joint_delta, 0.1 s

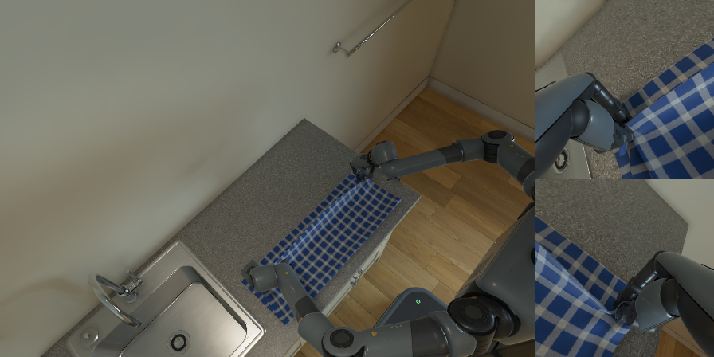R joints 47 47 -61 96 43 -69 59, 614 -141 958, -22 0 -98, 98 1 -22, 0, tips 14 40 123, 24 49 125, 6 51 126, -13 48 121. L joints 72 76 -102 85 86 -32 30, 621 424 955, -21 -1 -98, -98 1 21, 0, tips 15 -42 123, 24 -50 125, 6 -50 126, -13 -47 121. Torso joints 781. Camera 250 567 2276, 42 -30 -86, -71 -70 -11

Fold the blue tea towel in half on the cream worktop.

R509469490438495528482500t507534483i498479490m500487493r500500500 L483452509434521507473500t506469484i498521489m500512493r499499500
